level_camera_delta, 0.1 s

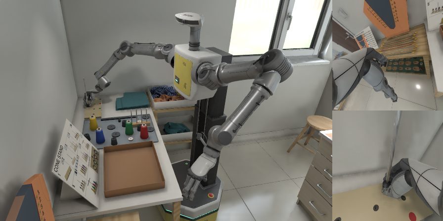R -621 905 1703, -17 89 -43, -93 0 37, 20, tips 16 33 134, 26 68 135, 7 70 135, -11 44 70. L 132 734 687, 0 100 0, 67 0 74, 104, tips 9 10 133, 25 -112 135, 6 -113 135, -11 -113 131. Base. Camera 948, 1 49 87, 100 -2 0

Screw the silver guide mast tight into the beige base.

R502501499499509499484t501515495i499491498m499491496r500500497 L500499501 B500500500
